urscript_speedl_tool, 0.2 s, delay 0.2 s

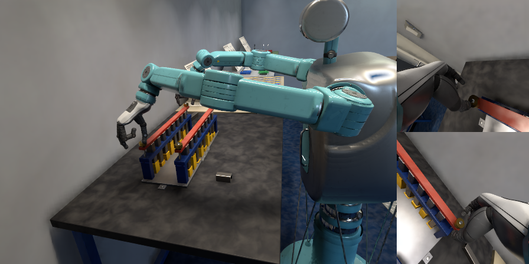R -88 343 1173, 0 100 0, -100 0 5, 28, tips 15 17 125, 16 76 126, 6 44 74. L -239 339 751, 2 100 -1, 82 -1 58, 27, tips 5 -18 123, 16 -76 126, 6 -44 74. Base. Camera 502, -3 39 92, 100 8 0

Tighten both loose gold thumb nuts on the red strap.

speedl(in_tool([0.000, 0.000, 0.000, 0.00, 0.00, 0.00]), a=5) # right
rq_move(180) # right
set_thumb([0.000, 0.000, 0.000]) # right
set_index([0.000, 0.000, 0.000]) # right
set_middle([0.000, 0.000, 0.000]) # right
speedl(in_tool([-0.046, -0.002, 0.000, 0.00, 0.00, 0.00]), a=5) # left
rq_move(233) # left
set_thumb([0.000, 0.000, 0.000]) # left
set_index([0.000, 0.000, 0.000]) # left
set_middle([0.000, 0.000, 0.000]) # left
set_base([0.002, -0.002, -0.01])
